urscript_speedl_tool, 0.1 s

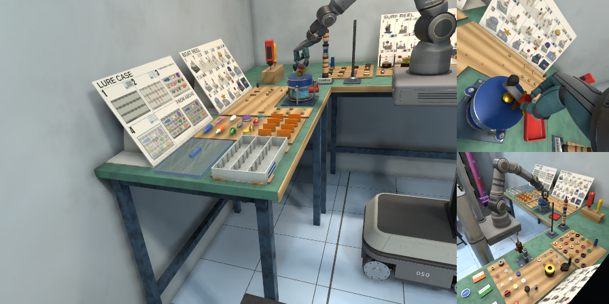R 284 275 1404, 1 100 0, -74 1 67, 5, tips 17 27 104, 13 50 105, 6 38 53. Base. Camera 1223, -5 42 91, 99 11 0

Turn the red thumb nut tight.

speedl(in_tool([0.006, 0.003, 0.010, -0.01, 0.00, -1.08]), a=5)
rq_move(255)
set_thumb([0.000, 0.000, 0.000])
set_index([0.000, 0.000, 0.000])
set_middle([0.000, 0.000, 0.000])
set_base([0.000, 0.000, 0.00])
